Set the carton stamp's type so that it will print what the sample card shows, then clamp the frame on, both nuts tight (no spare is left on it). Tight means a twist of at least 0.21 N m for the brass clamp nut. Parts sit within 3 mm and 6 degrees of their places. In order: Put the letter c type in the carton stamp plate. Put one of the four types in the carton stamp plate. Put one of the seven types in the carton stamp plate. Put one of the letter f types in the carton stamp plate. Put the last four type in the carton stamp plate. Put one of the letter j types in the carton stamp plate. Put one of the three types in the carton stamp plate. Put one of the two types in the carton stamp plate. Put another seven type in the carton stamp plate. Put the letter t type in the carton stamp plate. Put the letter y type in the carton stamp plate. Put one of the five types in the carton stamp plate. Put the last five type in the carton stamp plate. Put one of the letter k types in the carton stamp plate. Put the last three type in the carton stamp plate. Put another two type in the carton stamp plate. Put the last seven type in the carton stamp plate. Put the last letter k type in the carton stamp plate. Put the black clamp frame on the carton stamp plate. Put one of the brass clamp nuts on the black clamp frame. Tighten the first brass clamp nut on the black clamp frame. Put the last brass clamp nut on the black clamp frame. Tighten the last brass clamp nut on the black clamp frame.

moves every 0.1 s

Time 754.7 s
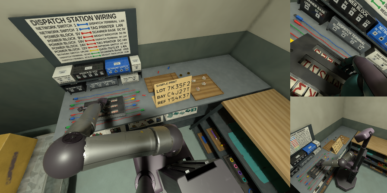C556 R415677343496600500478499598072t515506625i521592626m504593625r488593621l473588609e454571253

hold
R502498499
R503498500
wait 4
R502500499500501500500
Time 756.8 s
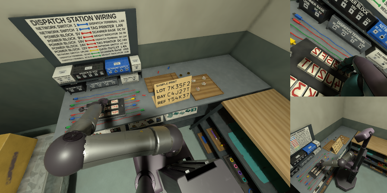C556 R416679343495600500479499598079t515502625i521596626m504596625r488596622l473590609e453571254

R501492500i500503500m500503500
R501487500t500495500m500501500l499506497
R501483500
R501486499
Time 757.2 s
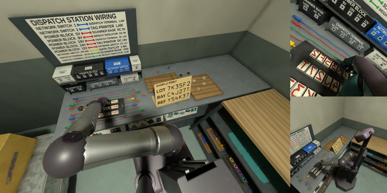C556 R416675343495600500479499598088t515495625i521598626m504598625r488599621l473595607e454570253

R501491499
Rl499504498
hold
hold
B500499500
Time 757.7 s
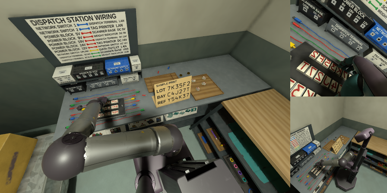C556 R416674343495600500479499598088t515495625i521598626m504598625r488599621l473595607e455569252

B499491500
B498476500
B497460500
B496448500
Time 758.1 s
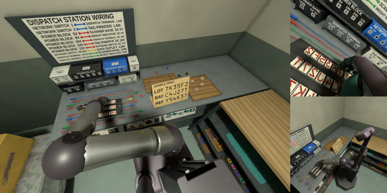C556 R417674344496600500479499598088t515495625i521598626m504598625r488599621l473595607e457569253

B496445500
B496450500
B497461500
B498477500
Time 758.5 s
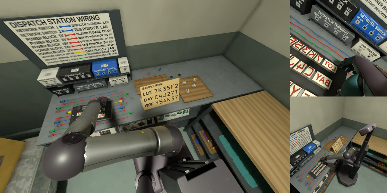C556 R415674343495600500479499598088t515495625i521598626m504598625r488599621l473596607e453569252

hold
hold
hold
hold
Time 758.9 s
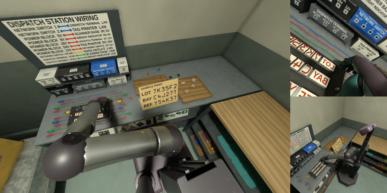C556 R415674343495600500479499598088t515495625i521598626m504598625r488599621l473596607e455569252

hold
hold
hold
hold
Ri500501500
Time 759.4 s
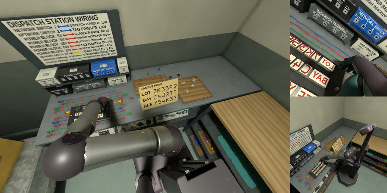C556 R416674343495600500479499598088t515495625i521598626m504598625r488599621l472596607e455569252

Rt500498499i501503500m500501500r500494500l500502499
Rt500496499i502505499m501504500r500470495l501485504
Rt500494499i503506499m502506500r501448474l505456495
Rt501494499i502505499m502507500r502452451l506445469
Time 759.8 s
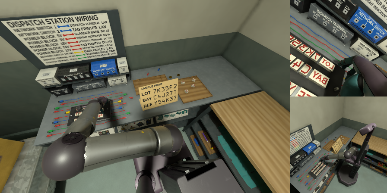C556 R416674343495600500479499598096t515492624i523603625m505602626r489565614l475575612e455569252

Rr501474456l504464450
Rr501494473l501490463
Rl500503484
Rr500501496l500501496
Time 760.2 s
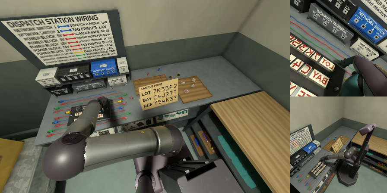C556 R416674343495600500479499598096t516488623i524605624m506606626r490540567l479539563e455569252

R502493500t499510501i500489501m500489500l500500496
R502482500t499511501i500488501m500488500r500500499
R503466500t500514501i500488500m500489500
R504451500t500512500i500490500m500489500
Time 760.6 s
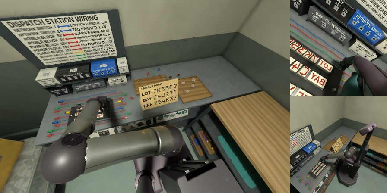C556 R416668343495600500479499598076t515502625i523591626m506594626r490540566l478539559e456567251

R510440503t500512500i500489500m500488500
R522435511t500513500i500489500m500488500
R538439521500499500500t500512500i500489500m500488500
R555452533t500502500i500499500m500499500
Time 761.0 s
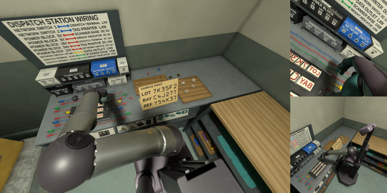C556 R422650347495600501478498598046t515517625i523577626m506578626r490540566l478539559e465557250

R568468542500498499500t501510498i500495499m500494498r500500498l501500499
R575484549t500503500i500496500m500496500r501500500l501500500
R578495550500498499500i500496500m500495500r500500501e538464560
R578499550t500507499i500495499m500496499r500501500l500501500e542469563
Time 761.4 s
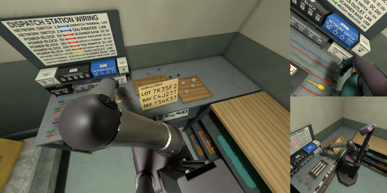C556 R441644359496600500477499597039t515520624i523574625m506575625r490540566l479539559e477543264

R577499549500499499500t500499500i501500500m500499500r500500501l500500501
R576498547500499499500t500498500i500501500
R574497546
R573497546501498500500
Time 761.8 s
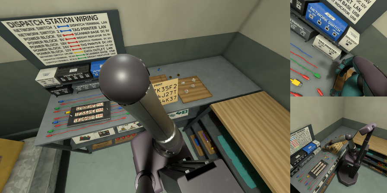C556 R467645375497600499475500597039t515520624i524574625m506574625r490540567l479539560e491536282

R572497546501498500500e549492547
R575496548e547497544
R578496550501499499500e543501542
R580495551501499499500e541504541
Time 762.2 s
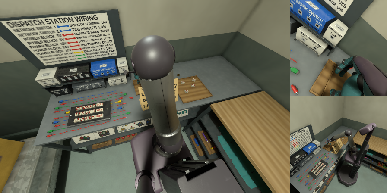C556 R489644390498600500474500596039t515520624i523574625m506574625r490540567l479539560e505534297

R581496551500498499500e537508541
R582498550e534512541
R582499549500498500500e532516542
R582500549
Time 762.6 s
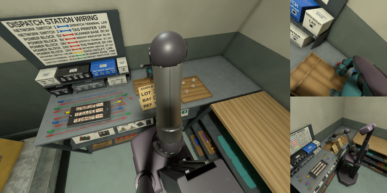C556 R510643403498600499472500596039t515520624i523574625m506574625r490540567l479539560e516537309

R582501550501498500500
R582503550
R581507551501499499500
R580520550501499499500
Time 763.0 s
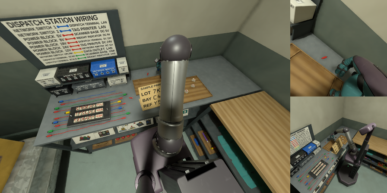C556 R538645421499600500470500595039t515520624i523574625m506574625r490540567l479539560e526545322

R578537550
R576553548500498499500e544565555
R574563545e546575552
R563568538e542577544
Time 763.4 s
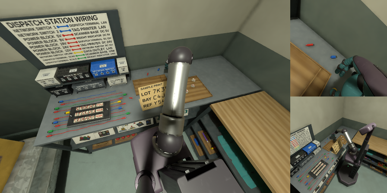C556 R561660435500600499468501595039t515520624i523574625m506574625r490540567l479539560e539562339

R550569529501499500500e537574534
R531561519
R517549510
R507532504
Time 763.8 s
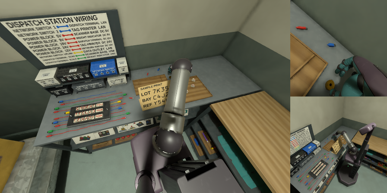C556 R571678441499600499467501595039t515520624i523574625m506574625r490540567l479539560e549582347

hold
hold
hold
hold
hold
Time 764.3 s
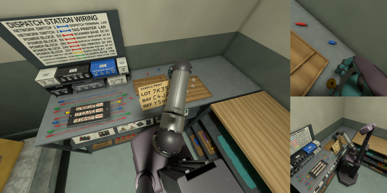C556 R572681442500600500468500595039t515520624i523574625m506574625r490540567l479539560e550585348

hold
hold
R497499498
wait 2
R498499499
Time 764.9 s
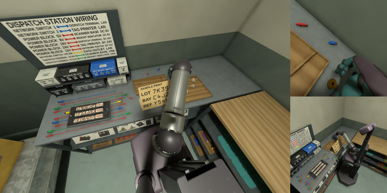C556 R572681442500600500468500595039t515520624i523574625m506574625r490540567l479539560e550585348

R499499499
hold
hold
R501506500
R503512500
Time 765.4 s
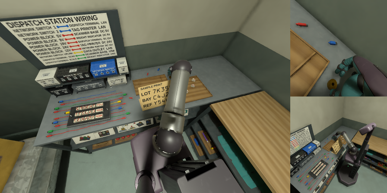C556 R571682442500600500468500595039t515520624i523574625m506574625r490540567l479539560e550585348

R503517500
R503517500
R501514500
R500511499
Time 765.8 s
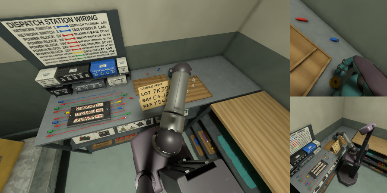C556 R572687442500600500468500595039t515520624i523574625m506574625r490540567l479539560e551589349

hold
hold
hold
hold
R500500499t500505500i500495500m500494500
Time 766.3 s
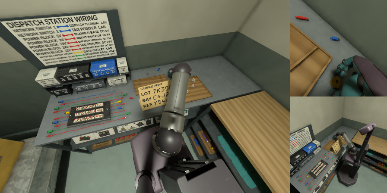C556 R572688442500600500468500595039t515520624i523574625m506573625r490540567l479539560e551591349

R500501498t500503500i500496500m500497500r500500499
Rt500505500i500498500l500500499
R499500499i500496500m500495500
R499500499t500503500i500496500m500495500
